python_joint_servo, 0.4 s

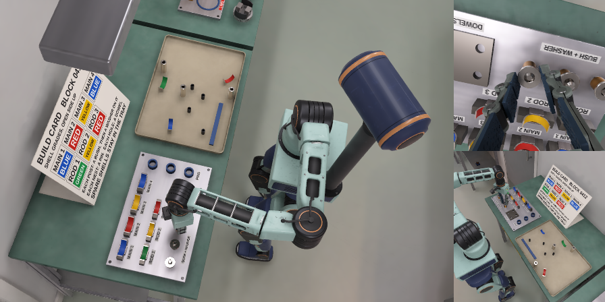R joints -100 83 -87 109 -96 -85 142, 352 341 78, 0 0 -100, -49 87 0, 31. Torso joints 430. Base. Camera 256 789 1641, 0 -43 -90, -97 -21 10
arm.servo_j([-1.742, 1.445, -1.513, 1.899, -1.670, -1.480, 2.482])
arm.gripper.move(0.031)
torso.move(0.430)
base.move(0.000, 0.000, 0.000)

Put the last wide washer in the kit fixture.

arm.servo_j([-1.742, 1.455, -1.492, 1.902, -1.652, -1.463, 2.479])
arm.gripper.move(0.022)
